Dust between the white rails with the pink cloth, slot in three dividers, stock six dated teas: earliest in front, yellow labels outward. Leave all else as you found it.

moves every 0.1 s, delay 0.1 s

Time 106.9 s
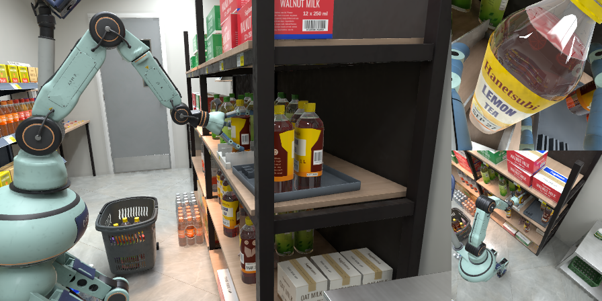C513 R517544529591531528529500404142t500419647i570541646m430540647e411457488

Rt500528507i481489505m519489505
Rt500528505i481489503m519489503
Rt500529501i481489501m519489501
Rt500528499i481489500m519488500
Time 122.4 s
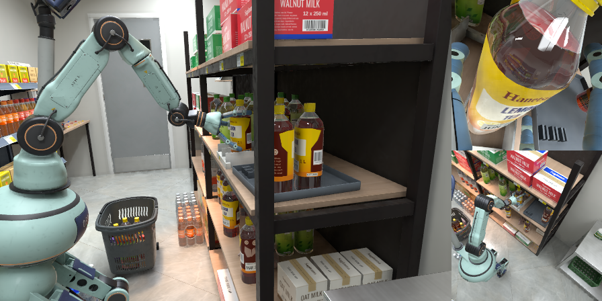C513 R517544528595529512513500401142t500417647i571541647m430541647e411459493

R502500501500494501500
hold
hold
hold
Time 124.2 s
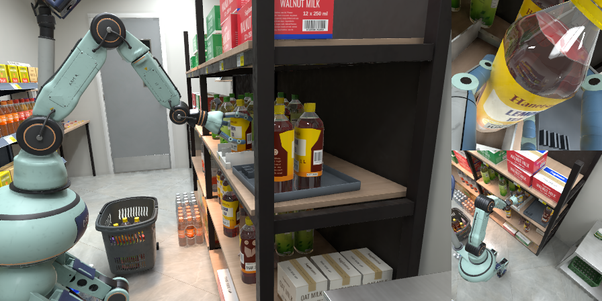C513 R517544529593531520521500402090t500450654i545532652m456531652e411457490

R501496499
R504492501500502500500
R509489504500504500500
R516488508500506499500
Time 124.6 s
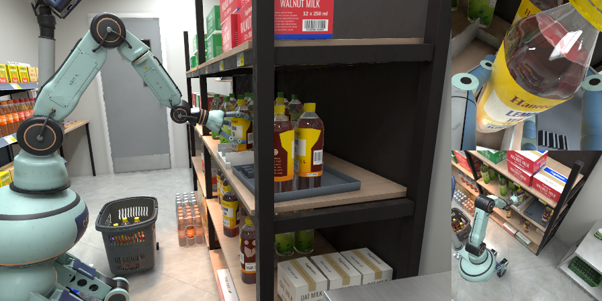C513 R518543529593531518519500402090t500451654i545532652m456532652e410457490

R521490510500509499500
R525494509500510500500
R527496508500510500500
R526498507500510499500
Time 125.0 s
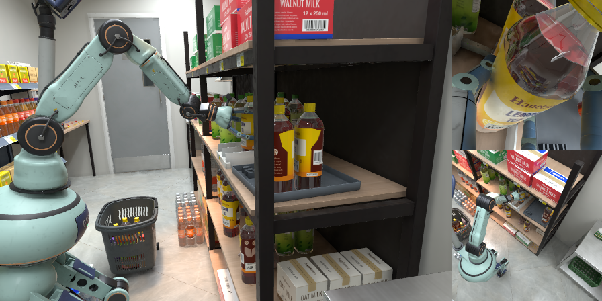C513 R528541533595532505506500400090t500451654i544532652m456532652e414461495

R522500505500509499500
R514503503501506499500
R507505502
R502504500500501500500
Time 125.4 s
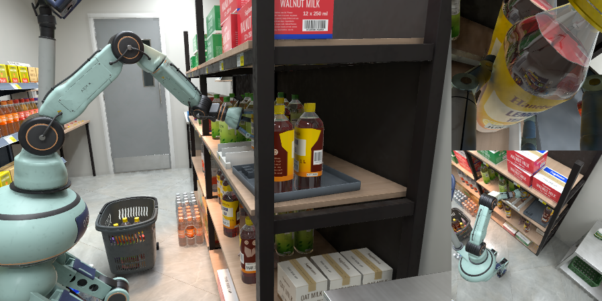C513 R537543534595531495495500400090t500451654i544532652m456532652e420469500

R500500500
hold
R498498500
hold
hold
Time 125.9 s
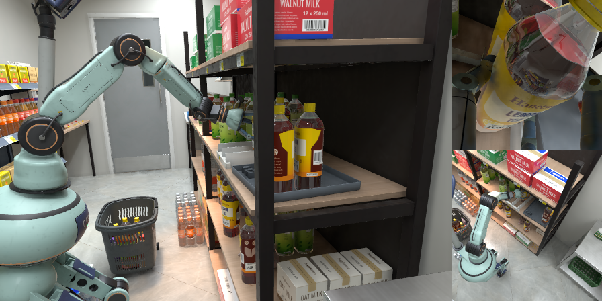C513 R538544535595531494494499400089t500451654i544532652m456532652e421470501

R499500499t500522498i491491501m509488500
Rt500507500i498496500m503496500
Rt500499499i501500500m499500500
Rt500497499i503500501m497501501
R498500498t500496499i505501502m496502502
R495500498t500491493i517505499m484505499
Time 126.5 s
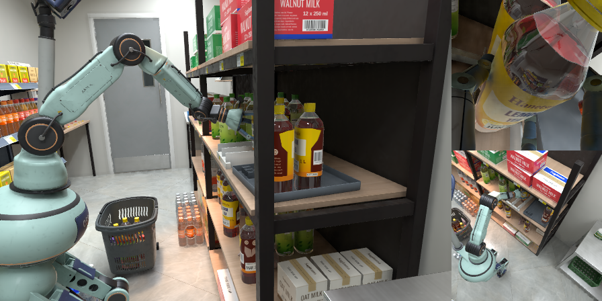C513 R538544534595531494494500400094t500447653i544534652m455534652e421470501

R487500498t500478490i523508495m481505496
R479499498500499501500t500461486i521506494m482505495
R472495491501499505500t500475496i512503496m488503496
R468492480501500510500t500492502i505501498m493502497
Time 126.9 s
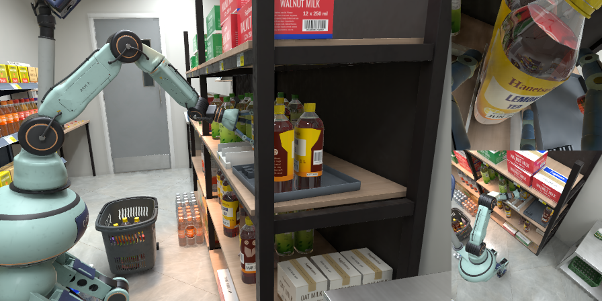C513 R532543534595531495495500400134t500425645i565540649m437538650e418467500

R467491466501503513500t500504505i502500499m496501498
R470492455501505513500t500504503m497501498
R478494447501507511500t500503501
R487497441500510509500
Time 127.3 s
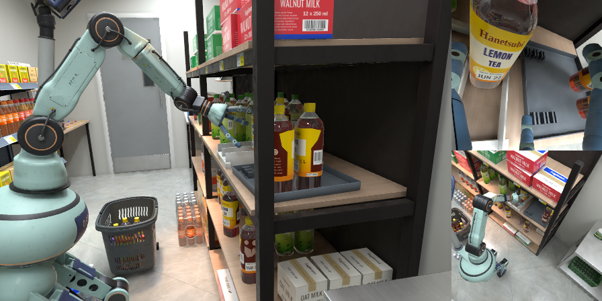C513 R518540521589546493492501400142t500416646i570541647m430540647e407455491

R495500439500512505500
R500502439500513501500
R503502438499513498500
R504503439498512495500
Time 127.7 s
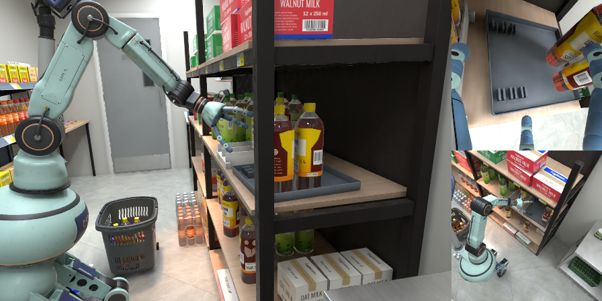C513 R515540494583552480476500403142t500418647i570541647m429541647e402450482

R507504440497512492500
R510506442496511490500
R512506449495509490500
R511507457495508490500
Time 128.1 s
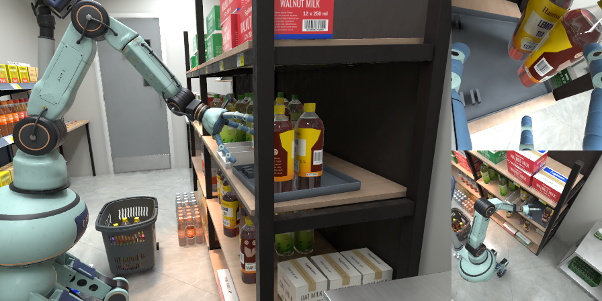C513 R517541468583542464460500408142t500418647i570541647m429541646e407452478

R508506471496505493500
R506504484498503496500
R503501493
hold
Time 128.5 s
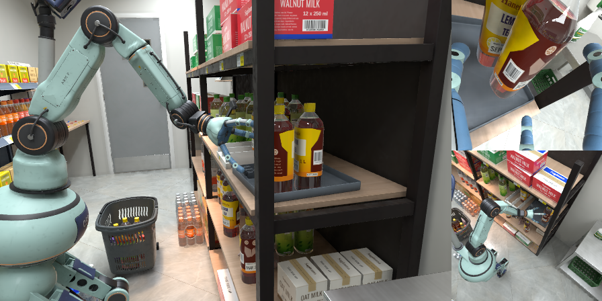C513 R521543454584532456453500412142t500418647i570541647m429541646e414456476

hold
hold
R503500498
R507500495
R514500490
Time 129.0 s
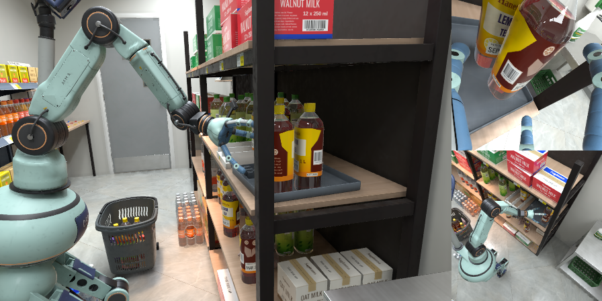C513 R522543453584531455453500412142t500418647i570541647m429541646e414457476

R520500486
R523500486
R523500487
R521500489
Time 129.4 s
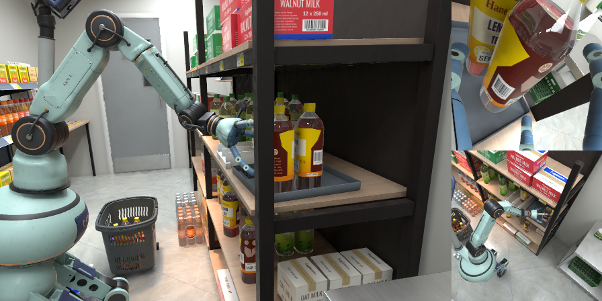C513 R530543447583532455452500412142t500418647i570541647m429541646e418460474

R517500491
R511500495
R506500497
hold
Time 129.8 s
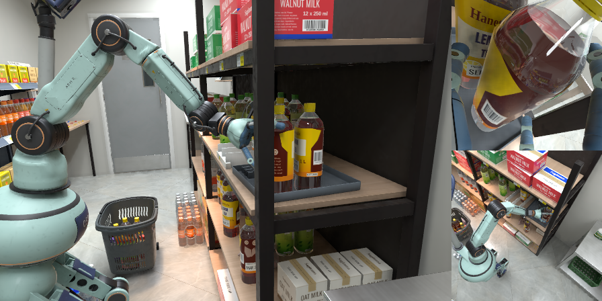C513 R537543444584532455453500412142t500418647i570541647m429541646e422463472

hold
hold
Rt500502500i497498500m505497501
Rt500518506i482489506m519489506
Rt500528507i481489505m519489505
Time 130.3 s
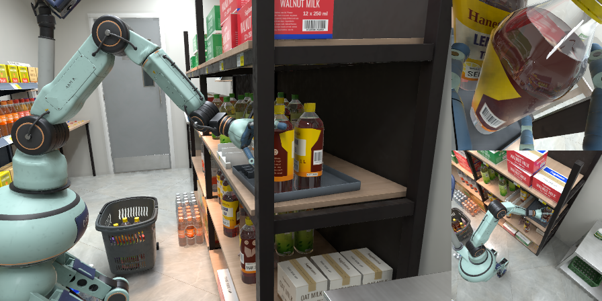C513 R538543443584531455453500412142t500419647i569540647m432539647e423464472

Rt500528506i481489504m519489504
Rt500529503i481489502m519489502
Rt500529500i481489501m519489501
Rt500528499i481489500m518488500
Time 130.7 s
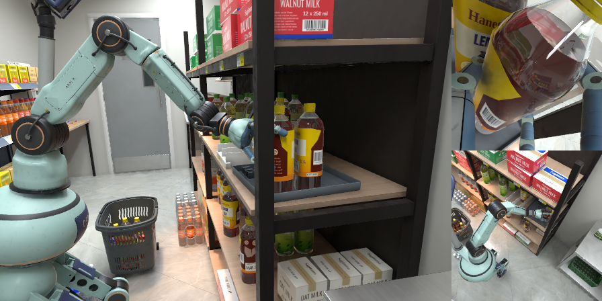C513 R538543443584531455453500412097t500446654i549530652m451530652e423463472

Rt500529499i482486500m516485500
Rt500531497i486485500m514485500
Rt500532496i489484500m512485500
Rt500532496m511485500
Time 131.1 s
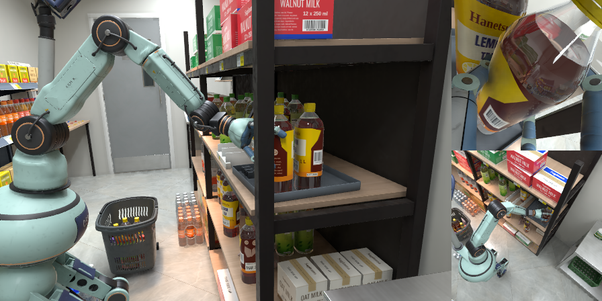C513 R538543444584532455453500412092t500451655i545533652m454532652e423463472

Ri491483501m510484500
R500500498
R500497499
R500494500499499499500
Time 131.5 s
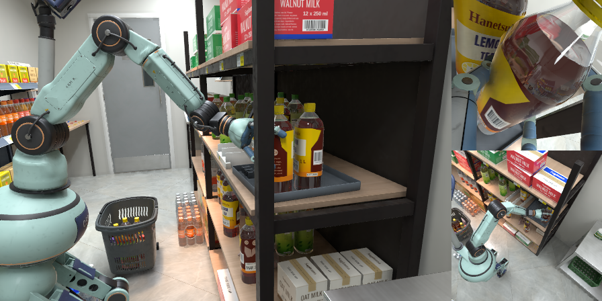C513 R538543443584532455453500412092t500452654i546534652m454533652e423463472

R499491503499496499500
R498487507500493499500
R496487513500488499500
R494490518500484500500
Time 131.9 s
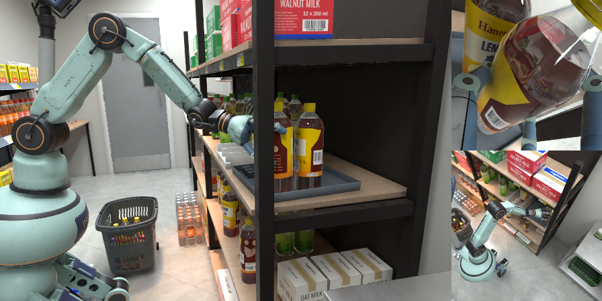C513 R538540446587531462460500408092t500453654i545535652m454534652e421462471

R495493519500482500500
R495495518500482500500
R496496518501481500500
R497496519501481499500
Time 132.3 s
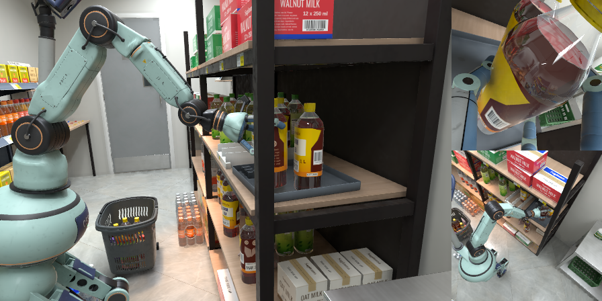C513 R536539455594531486485499401091t500453654i545535652m454534652e416458469

R498496519501481499500
R500496519501481500500
R504497519501480500500
R507497520501479500500
